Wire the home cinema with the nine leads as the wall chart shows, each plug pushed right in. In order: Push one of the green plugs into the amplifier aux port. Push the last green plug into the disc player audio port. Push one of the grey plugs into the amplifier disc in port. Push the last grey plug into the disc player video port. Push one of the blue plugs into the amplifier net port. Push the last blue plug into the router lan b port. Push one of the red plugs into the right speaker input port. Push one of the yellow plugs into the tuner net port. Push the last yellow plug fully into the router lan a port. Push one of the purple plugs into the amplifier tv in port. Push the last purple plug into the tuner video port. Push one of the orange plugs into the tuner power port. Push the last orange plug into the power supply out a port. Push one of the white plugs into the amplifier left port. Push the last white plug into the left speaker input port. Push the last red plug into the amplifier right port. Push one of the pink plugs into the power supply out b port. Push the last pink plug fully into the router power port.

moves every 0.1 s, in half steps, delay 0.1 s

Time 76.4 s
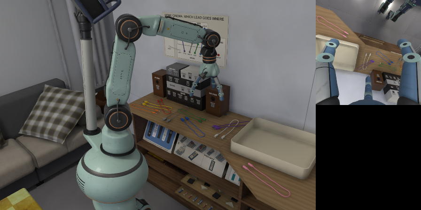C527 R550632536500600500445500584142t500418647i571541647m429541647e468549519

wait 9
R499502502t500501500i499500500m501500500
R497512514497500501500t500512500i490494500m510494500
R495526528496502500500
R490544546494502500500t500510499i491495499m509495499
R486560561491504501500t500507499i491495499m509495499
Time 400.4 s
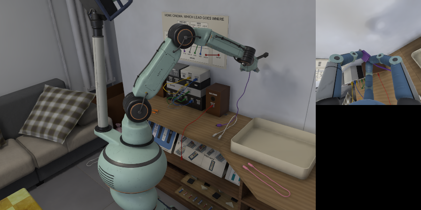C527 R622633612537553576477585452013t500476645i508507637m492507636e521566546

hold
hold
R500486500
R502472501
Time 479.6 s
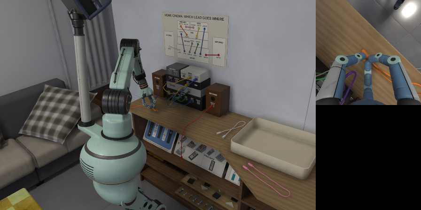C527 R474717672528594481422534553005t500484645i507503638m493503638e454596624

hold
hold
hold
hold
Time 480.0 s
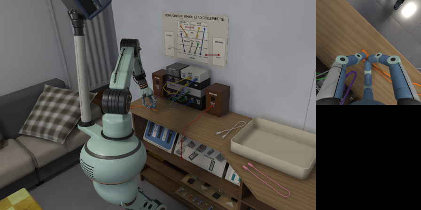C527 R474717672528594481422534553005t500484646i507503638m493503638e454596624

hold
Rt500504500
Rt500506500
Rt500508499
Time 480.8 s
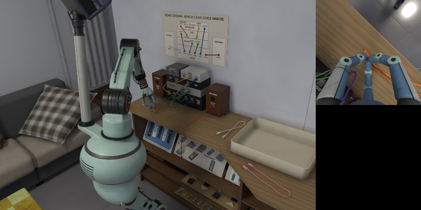C527 R474717672528594481422534553003t500489647i507505638m493504639e454596624

hold
hold
R491490490
R480478479500498500500
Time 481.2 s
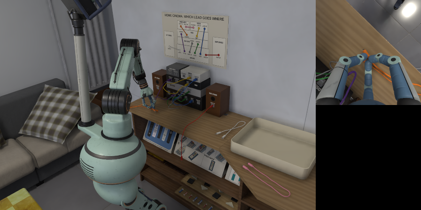C527 R473717672528594481422534553003t500489647i507505638m493504639e454596624

R475462471499488493500
R475452471499476487500
R484446476499464482500
R493446484498458480500
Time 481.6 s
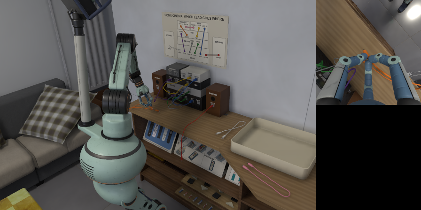C527 R469708666536592485419539543002t500489647i507505638m493504639e449587619

R502450490496456477500
R505452493497452475500
R508454497497452475500
R512456503497454475500
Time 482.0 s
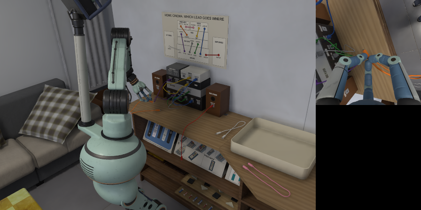C527 R470697664554584499417554513002t500489647i507505638m493504639e444578612

R519458508497454475500
R525462512495454474500
R535468521496456472500
R544474529499456471500
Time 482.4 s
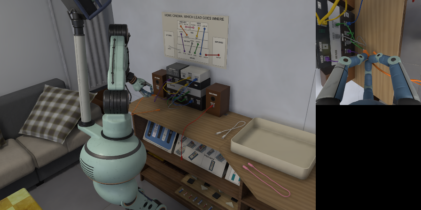C527 R476687668567571521431570481002t500489647i507505638m493504639e443571606

R555482540499456471500
R567488549497458471500
R575494559499460471500
R579498565501462472500
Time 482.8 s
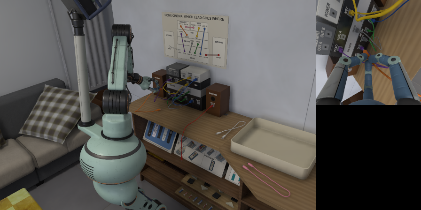C527 R488684677571559539454580463002t500489647i507505638m493504639e447572607

R576500563499468476500
R568500556500476483500
R557502547502486490500
R546504540501492492500
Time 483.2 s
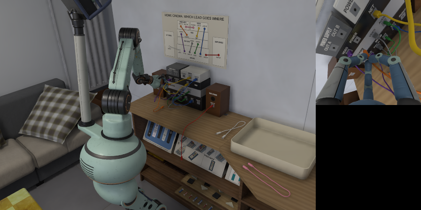C527 R503683690569549553475585454002t500489647i507505638m493504639e456578611

R535504531
R523504522
R513500512
hold
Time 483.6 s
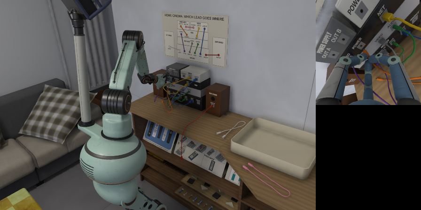C527 R510684697569547555478586454002t500489647i507505638m493504639e460583614

R502500501
hold
R500500500
hold
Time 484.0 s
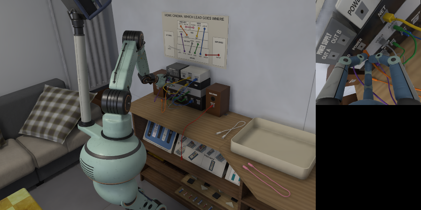C527 R510684697569547555478586454002t500489647i507505638m493504639e460583614

hold
hold
hold
hold
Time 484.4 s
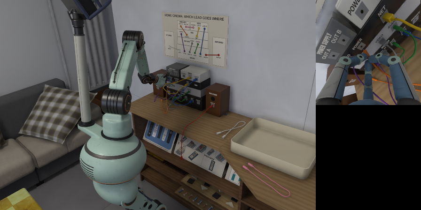C527 R510684697569547555478586454002t500489647i507505638m493504639e460583614

hold
hold
hold
hold
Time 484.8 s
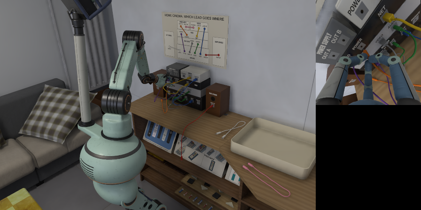C527 R510684697569547555478586454002t500489647i507505638m493504639e460583614

hold
hold
hold
hold
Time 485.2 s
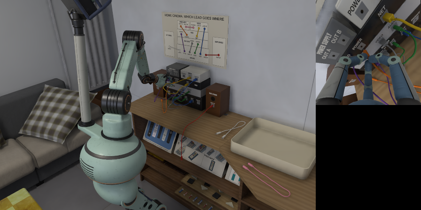C527 R510684697569547555478586454002t500489647i507505638m493504639e460583614

hold
hold
hold
R503500503503500499500
R506500507503498497500
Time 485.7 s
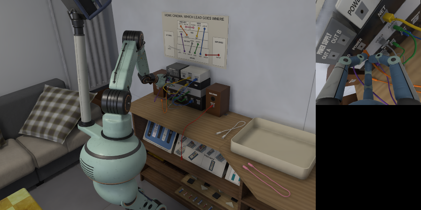C527 R510684697569546555479586455002t500489647i507505638m493504639e460583614

R508502507503498497500
R507502505503498497500
R505500504503500497500
R505500504503500497500
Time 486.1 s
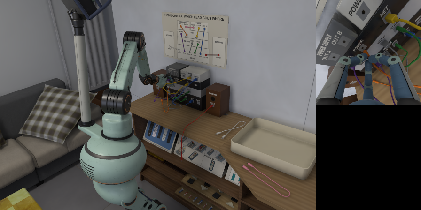C527 R512684698570543557481588456002t500489647i507505638m493504639e461585615

R504500506
R506500507
R506500507
R506500507
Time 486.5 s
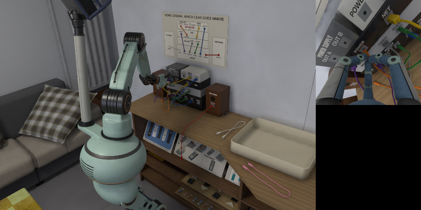C527 R513684700570542558482589457002t500489647i507505638m493504639e462586615

R506500507
R507500505
R507500505
hold
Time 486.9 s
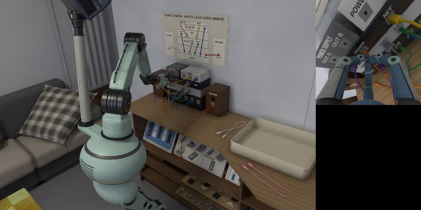C527 R513684700570542558482589457002t500489646i507505638m493504639e462586616

hold
R507500505
R510498508
R513498512
R514498512
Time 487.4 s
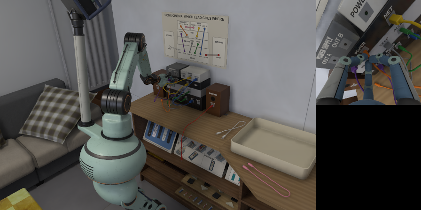C527 R514684701570542558482589457003t500490646i507506638m492505639e462586616

R514498512
R511498509
Rt500493501
R511500509t500490501
